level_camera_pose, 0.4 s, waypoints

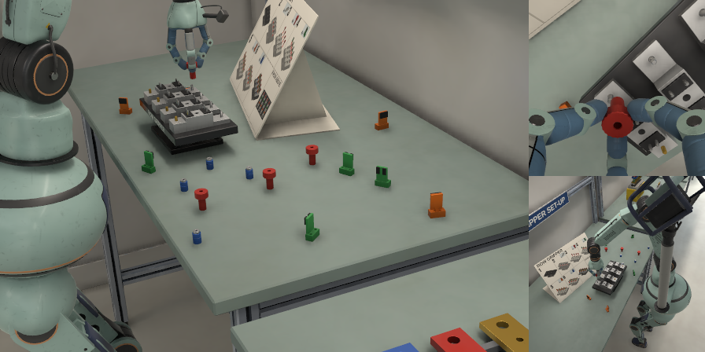R -201 585 1840, 1 100 -1, -79 0 -61, 20, tips 0 -18 146, 16 9 146, -15 9 146. Base. Camera 724, -3 43 90, 100 6 0
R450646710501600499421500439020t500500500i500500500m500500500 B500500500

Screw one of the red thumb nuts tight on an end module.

R449648713501600500427500431005t500512494i484491491m516491491
